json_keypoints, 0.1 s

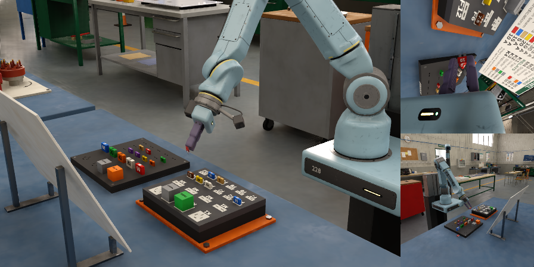R 557 -121 100, 64 15 -76, 57 57 59, 18. Base. Camera 1204 792 537, -56 -75 -35, -80 60 -2
{"arm": {"points": [480.0, -139.0, 190.8, 545.9, -131.9, 89.0, 567.3, -110.2, 111.4]}, "base": [0.0, 0.0, 0.000]}

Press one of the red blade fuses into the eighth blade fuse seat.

{"arm": {"points": [481.9, -98.0, 195.0, 551.9, -91.0, 97.2, 561.7, -76.8, 107.3]}, "base": [0.0, 0.2, 0.000]}
